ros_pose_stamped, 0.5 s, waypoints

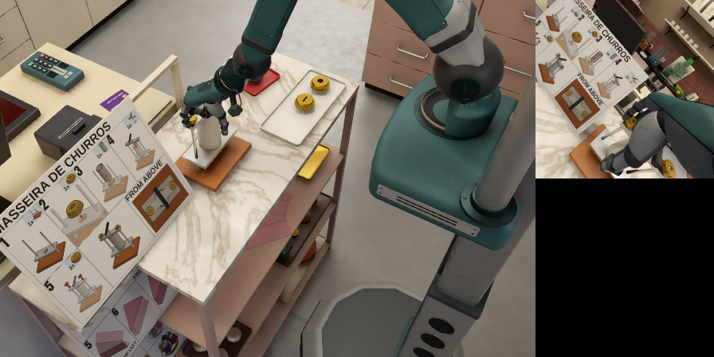R 546 129 215, 0 0 -100, 97 23 0, 50, tips 15 0 124, 19 87 127, 6 43 74. Base. Camera -26 812 1135, 32 -53 -78, -86 -51 0
pose: {position: {x: 0.5455, y: 0.1294, z: 0.2146}, orientation: {x: 0.622, y: 0.783, z: -0.001, w: 0.000}}
gripper: {position: 0.0503}
thumb: {thumb_x: 0.0154, thumb_y: 0.0000, thumb_z: 0.1245}
index: {index_x: 0.0186, index_y: 0.0872, index_z: 0.1266}
middle: {middle_x: 0.0060, middle_y: 0.0434, middle_z: 0.0738}
base: {forward: 0.0000, left: 0.0000, turn_left: 0.000}

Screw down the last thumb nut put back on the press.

pose: {position: {x: 0.5590, y: 0.1178, z: 0.2140}, orientation: {x: 0.634, y: 0.774, z: 0.000, w: -0.001}}
gripper: {position: 0.0541}
thumb: {thumb_x: 0.0149, thumb_y: 0.0003, thumb_z: 0.1245}
index: {index_x: 0.0154, index_y: 0.0944, index_z: 0.1254}
middle: {middle_x: 0.0060, middle_y: 0.0434, middle_z: 0.0739}
base: {forward: 0.0004, left: 0.0000, turn_left: -0.001}
